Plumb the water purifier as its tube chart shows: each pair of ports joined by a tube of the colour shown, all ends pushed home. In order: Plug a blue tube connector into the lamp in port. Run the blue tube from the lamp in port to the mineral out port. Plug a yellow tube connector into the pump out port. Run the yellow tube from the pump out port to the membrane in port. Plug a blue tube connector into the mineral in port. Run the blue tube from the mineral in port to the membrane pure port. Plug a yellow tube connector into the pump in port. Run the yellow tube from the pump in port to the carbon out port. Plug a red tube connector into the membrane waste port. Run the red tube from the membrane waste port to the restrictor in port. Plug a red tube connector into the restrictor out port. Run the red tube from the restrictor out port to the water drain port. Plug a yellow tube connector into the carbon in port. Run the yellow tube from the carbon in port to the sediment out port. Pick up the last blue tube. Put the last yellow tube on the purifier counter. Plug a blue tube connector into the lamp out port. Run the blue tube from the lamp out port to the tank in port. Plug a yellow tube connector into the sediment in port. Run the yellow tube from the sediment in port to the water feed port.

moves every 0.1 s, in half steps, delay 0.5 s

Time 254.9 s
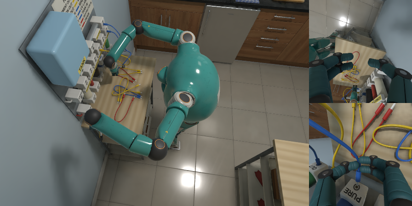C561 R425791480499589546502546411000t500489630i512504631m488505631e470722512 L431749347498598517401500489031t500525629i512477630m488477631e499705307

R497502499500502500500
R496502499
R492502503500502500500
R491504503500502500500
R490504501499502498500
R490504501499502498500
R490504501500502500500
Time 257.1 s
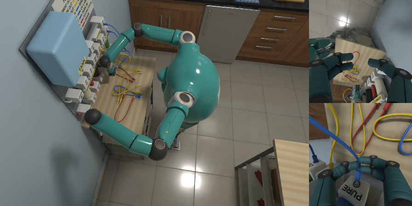C561 R420793481501589545499545411000t500489630i512504631m488505631e469725508 L431749347498598517401500489031t500525629i512477630m488477631e499705307

R492498501
R489498500
R490498501
R488496502
R488496502
R488496502
R488496502
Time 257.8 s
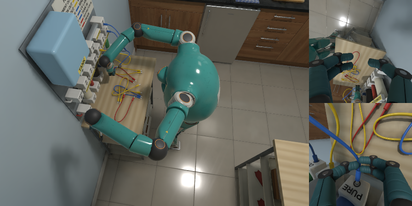C561 R419792481501589545500545411000t500489630i512504631m488505631e469725508 L431749347498598517401500489031t500525629i512477630m488477631e499705307

R486496503
R486496503
R488498502
R488496502
R486496503
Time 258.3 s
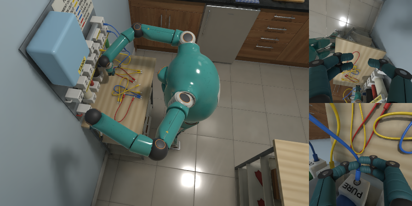C561 R419792481501589545500545411000t500489630i512504631m488505631e469725507 L431748347498598517401500489031t500525629i512477630m488477631e499705307

hold
R488500502
R487500505
R487500505
hold
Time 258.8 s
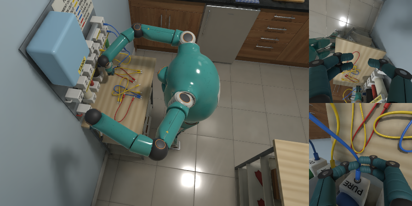C561 R418791481501589545500545411000t500489630i512504631m488505631e468725506 L431748347498598517401500489031t500525629i512477630m488477631e499705307

R488500502
R488500502
R489500504
R487500505
hold
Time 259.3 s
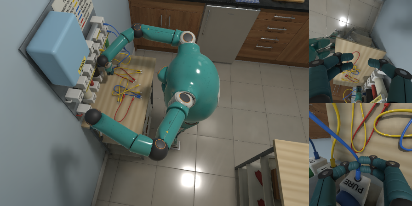C561 R417791481501589545500545411000t500489630i512504631m488505631e468725506 L431749347498598517401500489031t500525629i512477630m488477631e499705307

R487502505
hold
R485500505
hold
hold
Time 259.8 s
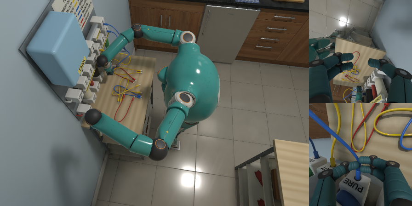C561 R416791481501589545500545411000t500489630i512504631m488505631e468725505 L431748347498598517401500489031t500525629i512477630m488477631e499705307

R487500505
R495500504
R505500502
R509500501
R508502499
R508502499
R508502499
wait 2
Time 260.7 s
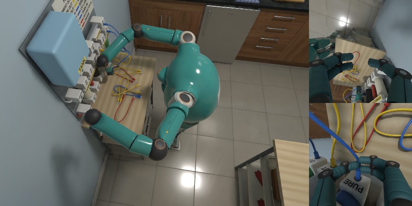C561 R417791481501589545500545411000t500490630i512504631m488505631e468724507 L431749347498598517401500489031t500525629i512477630m488477631e499705307

R504502501
hold
hold
R500500500500500500500
hold
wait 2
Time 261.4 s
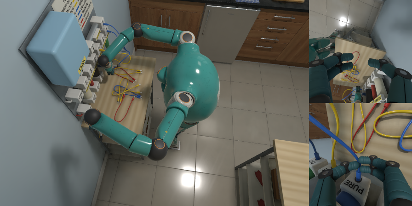C561 R418790481501589545499545411000t500490630i512504631m488505631e469724507 L431749347498598517401500489031t500525629i512477630m488477631e499705307

hold
R500500500
hold
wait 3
R504502501t500503497i500499498m500499498
R506504500t500497498i500508499m500507499
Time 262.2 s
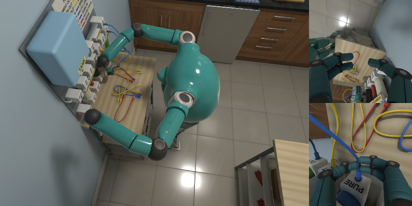C561 R418790481501589545499545411000t500490630i512504631m488505631e469725507 L431749347498598517401500489031t500525629i512477630m488477631e499705307

Rt500492499i500513500m500512499
Rt500491500i500514501m500513500
Rt500492501i500509501m500508501
Rt500494501
hold
Ri500503500m500503500
Rt500499500i500503500
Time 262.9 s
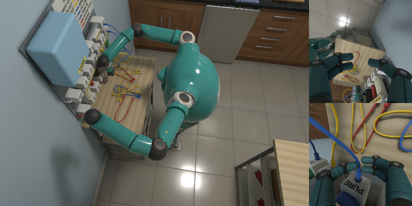C561 R418791481501589545499545411013t500484629i512514630m488514630e469725507 L431749347498598517401500489031t500525629i512477630m488477631e499705307

Rm500503500
hold
R500498500
R500486494498502501500
R502474487498506501500
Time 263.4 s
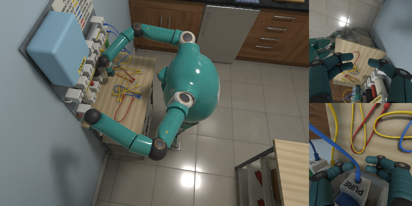C561 R418791481501589545499545411024t500478630i512519631m488519631e469725508 L431749347498598517401500489031t500525629i512477630m488477631e499705307

R511468477496512499500
R522468467494518500500t500501500
R537476459492520503500
R552488456492520501500i500499500m500499500e503482503
R561494462492524501500
R563496469492528503500
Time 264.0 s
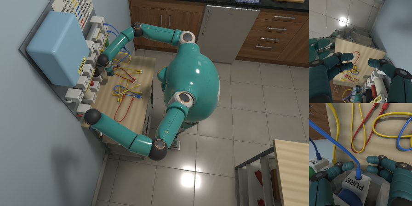C561 R419787479502590544496544410026t500478629i512521631m488521631e469723506 L431749347498598517401500489031t500525629i512477630m488477631e499705307

R555498481491530503500
R543500491491532503500e507494527
R539502497491532503500
R537502497493532505500
R538504499493532505500
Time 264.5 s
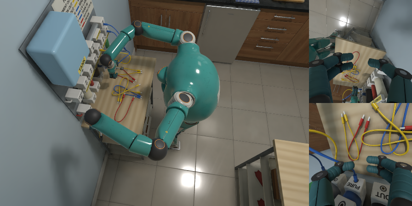C561 R432782468508593536477537410024t500479629i512520631m488520631e469719508 L431749347498598517401500489031t500525629i512477630m488477631e499705307

R536504500493532505500
R535506503493532505500
R533506503494532506500
R533506503496532506500
R531508504493532505500e514494529
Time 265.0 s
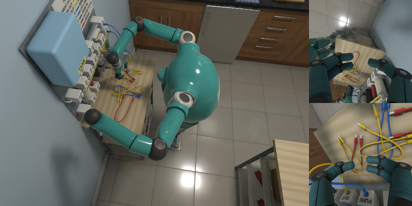C561 R444783465513596526449529419024t500479629i512520631m488520631e472718516 L431749347498598517401500489031t500525629i512477630m488477631e499705307

R529508505493532505500t500501500
R528508507494532506500
R526510508496532506500
R524508508496532506500
R522508507494532506500
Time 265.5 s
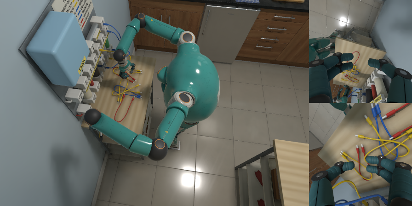C561 R453784465514598516425521437024t500479629i512520631m488520631e475718525 L431749347498598517401500489031t500525629i512477630m488477631e499705307

R520508508495532504500
R518508509497532503500i500499500m500499500
R514510510498532505500
R514510510498532505500
R515510512499532503500
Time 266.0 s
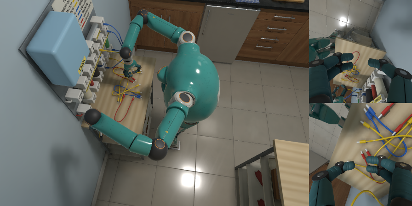C561 R461787467511599507408513462023t500480630i512520631m488520631e480718533 L431749347498598517401500489031t500525629i512477630m488477631e499705307

R515512514499532503500t500501500
R514512514501532502500
R512512517501532502500e512494515
R513512519501532502500
R513512519501532502500m500499500
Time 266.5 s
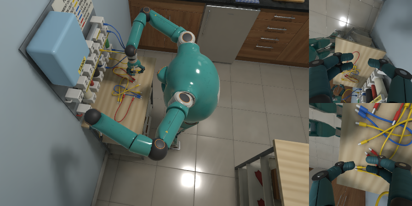C561 R465789469508600501401508492022t500480629i512519631m488519631e484718539 L431749347498598517401500489031t500525629i512477630m488477631e499705307

R511512519501532502500
R514516523503532501500
R512516523501534502500
R510516522501534502500i500499500
R510516522501532502500
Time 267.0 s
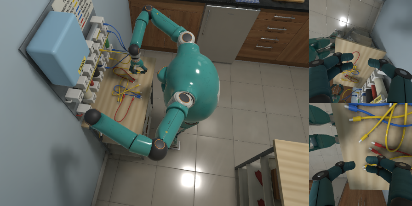C561 R469793474506600499403506523021t500480630i512519631m488519631e488718544 L431749347498598517401500489031t500525629i512477630m488477631e499705307

R512516523501532502500
R511516524501532504500
R508516523503532503500t500501500i500499500
R508516523503532501500
R508516523501532502500
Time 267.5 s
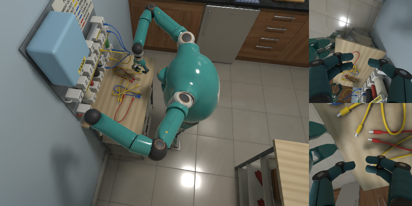C561 R472797480504600499415504552021t500480630i512519631m488518631e493719550 L431749347498598517401500489031t500525629i512477630m488477631e499705307

R507516521501532502500e517500513
R505514521501532502500t500502499i500498499m500498499
R503514520501532502500t500501500i500499500m500499500
R503518520503534501500
R499516522503534501500
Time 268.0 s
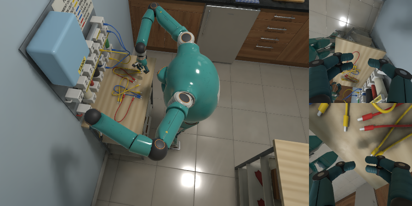C561 R475801486501600500435501576020t500481630i512517630m488518631e498721555 L431749347498598517401500489031t500525629i512477630m488477631e499705307

R495518523503532501500m500499500
R492518524503532501500
R485516524503532501500
R479516520502532499500
R469516515502532499500t500501500
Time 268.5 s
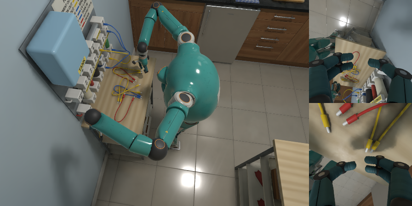C561 R476806492500600501462499593017t500482629i512516630m488517630e502723558 L431749347498598517401500489031t500525629i512477630m488477631e499705307

R457514509503530501500
R449510505501524502500e478504486
R450508503500516500500
R460504501500510500500
R472498499501506502500
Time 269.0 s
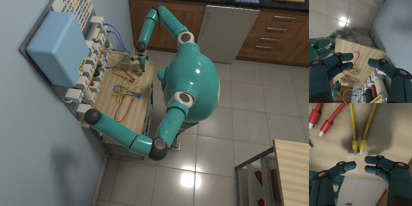C561 R472811498500600503492497600017t500482630i512516630m488516630e503725559 L431749347498598517401500489031t500525629i512477630m488477631e499705307

R485500501501504502500
hold
hold
hold
R498502501t500501499i500499500m500499500
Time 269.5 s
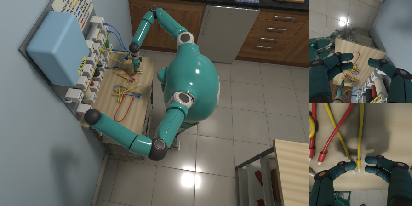C561 R460813500500600503510497599016t500483630i512516630m488516630e498727556 L431749347498598517401500489031t500525629i512477630m488477631e499705307

R494506500500502500500t500503498i500498499m500498499
R490512501499504498500t500501500i500499500m500499500
R490516501499506498500t500502499i500498499m500498499
R496518499t500499501i500501501m500501501
R498518501t500501500i500499500m500499500
R501514502t500503499i500497499m500497499
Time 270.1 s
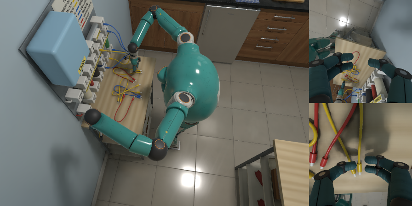C561 R459813500500600504511497599016t500483629i512516630m488516630e497727555 L431749347498598517401500489031t500525629i512477630m488477631e499705307

R500510500t500500501i500499500m500499500
Rt500499501
Ri500501501m500501501
Rt500498501
Rt500498501
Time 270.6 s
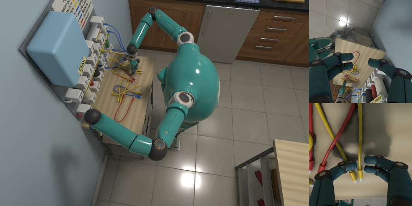C561 R457817500500600503515497599013t500485629i512515630m488515630e496730555 L431749347498598517401500489031t500525629i512477630m488477631e499705307

hold
hold
hold
hold
hold
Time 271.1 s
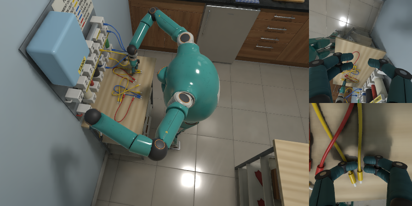C561 R457818500500600503514497599012t500485629i512514630m488514630e496730555 L431749347498598517401500489031t500525629i512477630m488477631e499705307

R500502500t500501500i500498500m500499500
Rt500505500i500495500m500495500
hold
Rt500505500i500495500m500495500
Rt500504500i500495500m500495500
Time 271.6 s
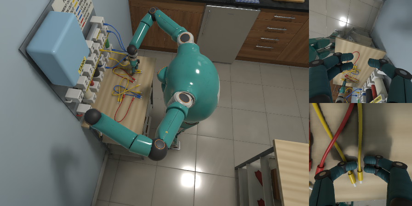C561 R457818500500600503514497599013t500484630i512514630m488514630e496730555 L431749347498598517401500489031t500525629i512477630m488477631e499705307

Rt500504500i500495500m500495500
Rt500502500i500495500m500495500
Rt500499499i500494499m500494499
Ri500493499m500494499
Ri500493499m500494499
